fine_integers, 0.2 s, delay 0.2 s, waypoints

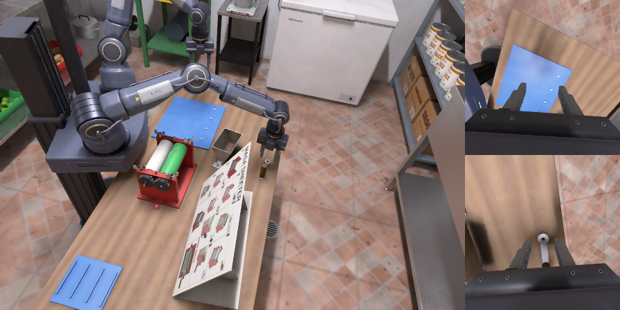R 670 -156 41, 0 0 -100, 90 -43 0, 44. L 400 218 214, 0 0 -100, 100 0 0, 60. Base. Camera 377 -960 933, 12 67 -73, 99 -9 8
67030,-15574,4108,26557,16740,-52,4406,40021,21791,21443,-22173,-22242,21,5979,0,0,0

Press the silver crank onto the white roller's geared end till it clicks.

67030,-15574,1508,26537,16743,-10,4406,40009,21835,21488,-22191,-22161,-22,5979,16,-16,0
